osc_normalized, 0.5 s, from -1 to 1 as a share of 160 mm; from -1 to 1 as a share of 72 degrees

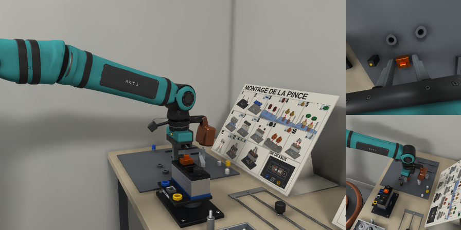R 698 78 24, 0 0 -100, 20 98 0, 39. Camera 221 -653 364, 52 83 -19, 85 -53 -1

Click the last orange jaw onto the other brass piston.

[-0.006, -0.007, 0.031, -0.001, -0.006, 0.007, 1.00]
